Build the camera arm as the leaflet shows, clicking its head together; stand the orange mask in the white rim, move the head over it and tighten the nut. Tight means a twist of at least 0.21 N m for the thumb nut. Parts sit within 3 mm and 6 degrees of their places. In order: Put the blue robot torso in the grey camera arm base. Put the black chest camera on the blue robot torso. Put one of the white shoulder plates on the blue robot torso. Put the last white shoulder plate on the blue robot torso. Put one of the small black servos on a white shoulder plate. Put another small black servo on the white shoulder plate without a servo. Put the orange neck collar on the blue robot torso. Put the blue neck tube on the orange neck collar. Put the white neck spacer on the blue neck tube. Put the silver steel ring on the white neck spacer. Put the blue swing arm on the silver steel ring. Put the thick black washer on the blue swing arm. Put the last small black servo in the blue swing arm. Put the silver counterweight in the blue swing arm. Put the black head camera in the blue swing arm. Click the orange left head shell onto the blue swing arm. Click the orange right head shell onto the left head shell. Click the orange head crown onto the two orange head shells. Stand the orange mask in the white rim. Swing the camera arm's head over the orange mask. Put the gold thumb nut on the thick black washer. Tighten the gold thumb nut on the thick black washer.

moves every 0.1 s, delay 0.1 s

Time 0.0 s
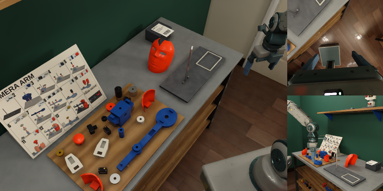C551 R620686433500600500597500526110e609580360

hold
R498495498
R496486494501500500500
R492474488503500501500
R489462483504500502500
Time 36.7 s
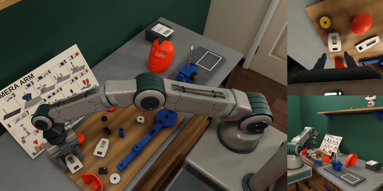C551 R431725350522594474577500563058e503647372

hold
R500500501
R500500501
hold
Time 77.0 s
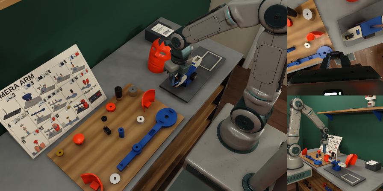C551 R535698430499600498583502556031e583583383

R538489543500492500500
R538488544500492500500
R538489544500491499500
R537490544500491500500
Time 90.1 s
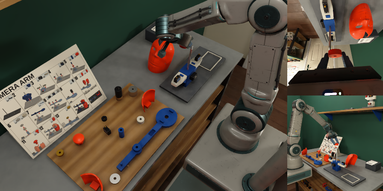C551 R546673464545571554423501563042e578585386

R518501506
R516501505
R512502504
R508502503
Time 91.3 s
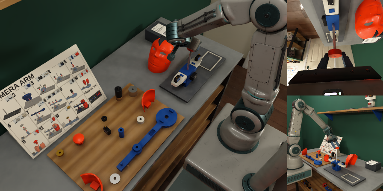C551 R555681467545570555423500563042e578585387

R500539500
R501540500
R501539500
R501538499
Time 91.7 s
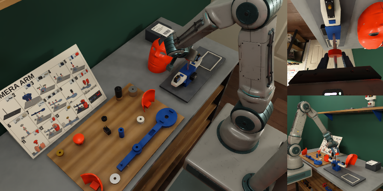C551 R555696467545570555423500563042e569588394

R501533499
R501526499
R501518499
R501512499
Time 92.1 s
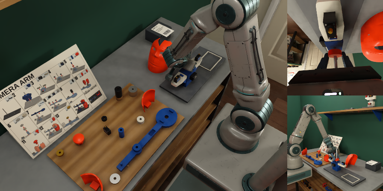C551 R555710467545570555422500563042e559593401

R501506499
hold
hold
R500501500500501500514
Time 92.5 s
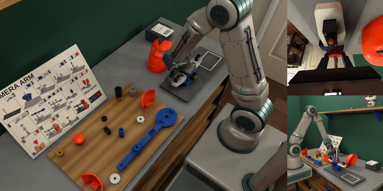C551 R555713467545570556422500563042e557595403

R500500500500501500511
hold
hold
hold
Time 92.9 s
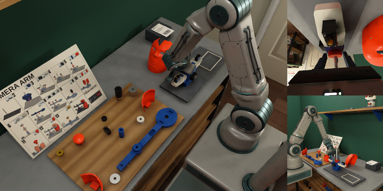C551 R555713467545570555423500564053e557595403

hold
hold
R500500500
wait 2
R495493494
R490484487
R481475477
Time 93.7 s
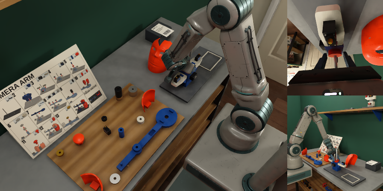C551 R554711465545570555423500564053e557594402

R474472470499500501500
R467475463
R463482459498499501481
R460494458
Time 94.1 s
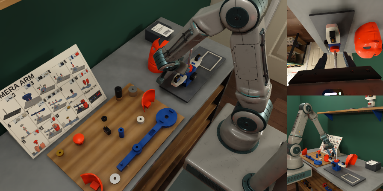C551 R543701452544571555423499563053e562590394

R458503458498499501500
R458509458497500501500
R458512458497500502500
R458514459497499502500
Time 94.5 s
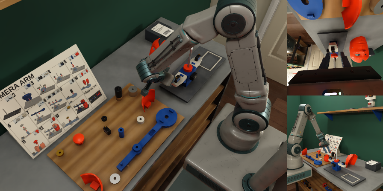C551 R526702435542574553422500563034e557591390

R458514459497499502500
R458514459497499502500
R458514459497499502500
R459514459497499502500
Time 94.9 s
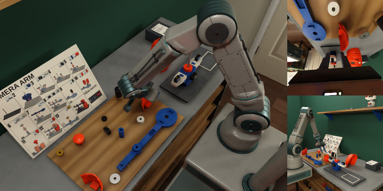C551 R508707419540577551421500562034e545597388

R458513459497499502500
R458513459497499502500
R458513459497499502500
R460513461498499502500
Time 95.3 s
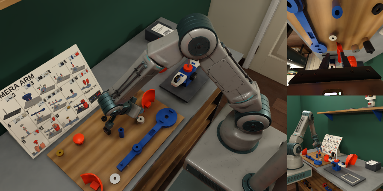C551 R491713402537579548420501560034e533604384

R463512464498499502500
R471510471498499502500
R480507480
R490503491
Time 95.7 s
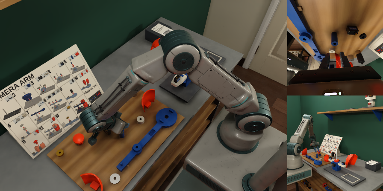C551 R477717389535581546420500560034e523613379

R497501497
R500500500
hold
hold
R501508501
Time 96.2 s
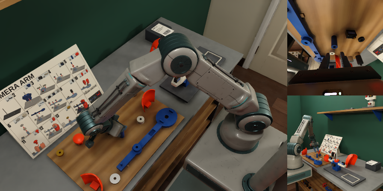C551 R476718387534582546420500560034e521615378

R502515501
R502522501
R501523500
R501519500499500501500
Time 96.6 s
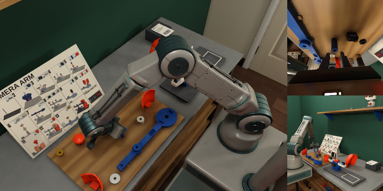C551 R476723387534582546420500560034e519618378

R500514500
hold
R500503500
R500500500
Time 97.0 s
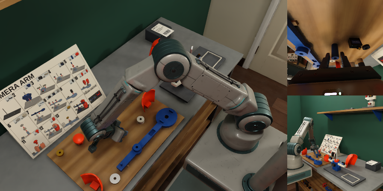C551 R476729387534582546420500560034e517620378

R500500500500500500466
hold
hold
hold
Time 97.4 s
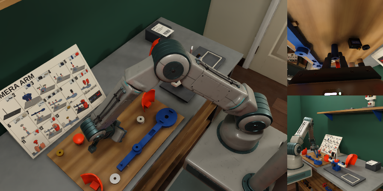C551 R476729387534582546420500560023e517621378

R500496500
R500490500
R501482500
R501475500
R500474500
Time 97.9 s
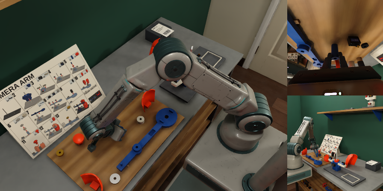C551 R476726387534582546420500560023e519618378

R500478500
R500487501
R500494501
hold
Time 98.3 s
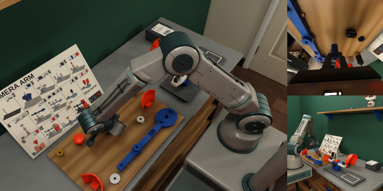C551 R476717387534582546420500560023e523614378

hold
R507496506
R514490514
R524483525
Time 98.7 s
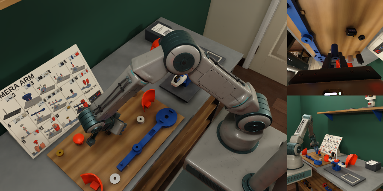C551 R478716389534582546420500560023e523613378

R531478532500501500500
R535476536
R537474537500501500500
R537474538500501500500
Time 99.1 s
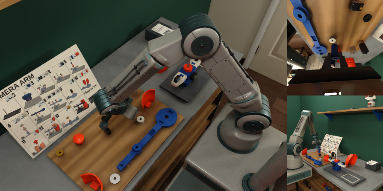C551 R490707402534582545420500560023e535603383

R537474538
R537474538500501499500
R537474538
R537474538500501500500
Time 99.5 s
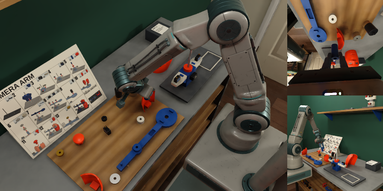C551 R506697417535582545421500561023e551593386

R537475538500501500500
R538475538500501500500
R537475538500501500500
R537474538500501500500
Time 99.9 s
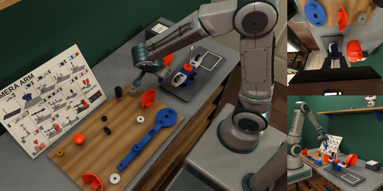C551 R521686432535583544422500562023e567587386

R537474538500501500500
R537474538
R537474538500501500500
R535475537
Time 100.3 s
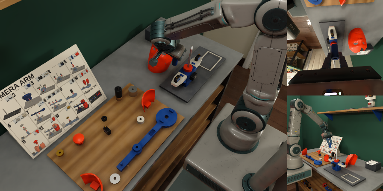C551 R536676447535583543422500563023e579584383

R533477534
R526482526
R518488518
R508494509
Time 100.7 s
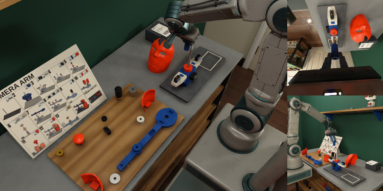C551 R549668460535583543423500564023e586583380

R502498503500501500500
hold
R500500500
hold
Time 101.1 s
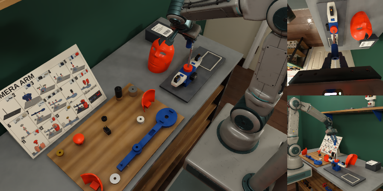C551 R550667461536583542423500564023e587583380

R502500502
R505501506
R509501509501500500500
R511502511
R510502510
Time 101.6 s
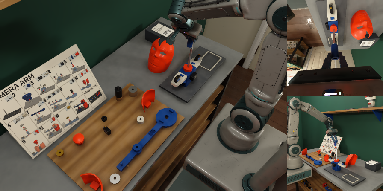C551 R552667463536583543423500564023e587583381

R508502508
R505503505
R503504502
R501507500
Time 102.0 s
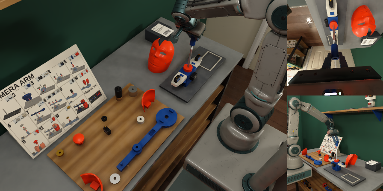C551 R555668466536583543423500564023e587583381

R500508500
R500512500
R500517500
R500524500
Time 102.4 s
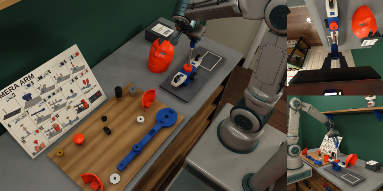C551 R555671466536583543423500564023e586583382

R500530500
R500534499
R500536499
R500536500
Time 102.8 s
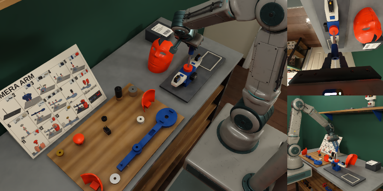C551 R555683467536583543423500564023e581584387

R501535500
R501531499
R501526499
R501520499
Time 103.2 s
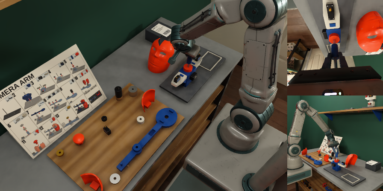C551 R555697467536583543423500564023e574587393

R501514499
R501508499
hold
hold
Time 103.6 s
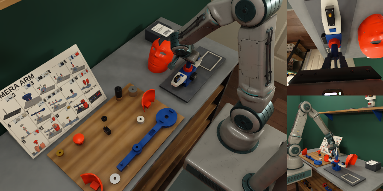C551 R555703467536583544423499564023e571588396

R500501500500500500514
R500501500500500500510
R500500500
hold
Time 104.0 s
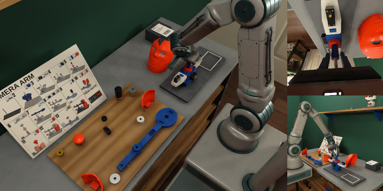C551 R555703467536583544423499564033e571588397

hold
hold
R496492496
R491485490499500501500
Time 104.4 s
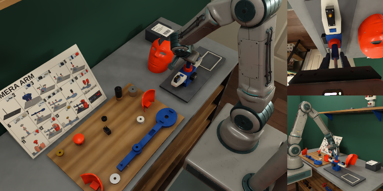C551 R555703467536583544423500564033e571588396

R482481479498500502500
R474484471496501504500
R466495464494501505500
R462507460492502507511
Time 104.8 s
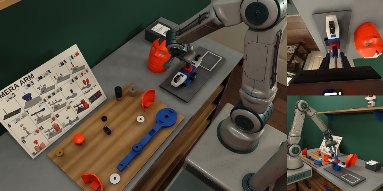C551 R547696457533585540424499564033e574586391

R461515459491502508500
R461516459490502509500
R462516459490502508500
R461516459490502508500
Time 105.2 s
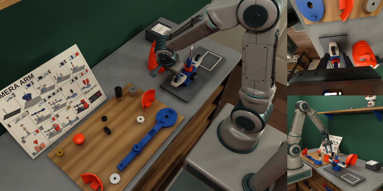C551 R531701441524593529425498566044e572586390

R460516459491502508500
R461515459491502509500
R461515459490502509500
R461515459490502508500
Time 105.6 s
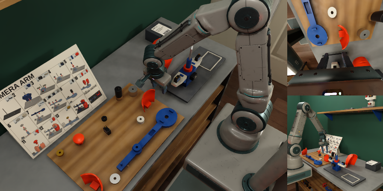C551 R515708424513598517427498569044e565588391

R461516459490502508500
R463518461491502508500
R471525469493502507500
R480532479495501505500
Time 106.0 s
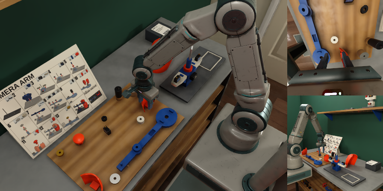C551 R500715408503600504429500571044e558592393

R489531489
R496524496498500501500
R500512500
R501504501
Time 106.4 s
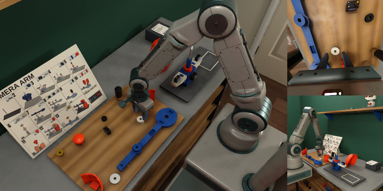C551 R496726404500600500430500571044e548597396

hold
hold
hold
R500507500
R500514500501500500500
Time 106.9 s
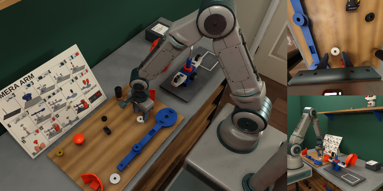C551 R496726404500600500430500571044e548597397

R501520501
R501521500
R501518500
R500513500
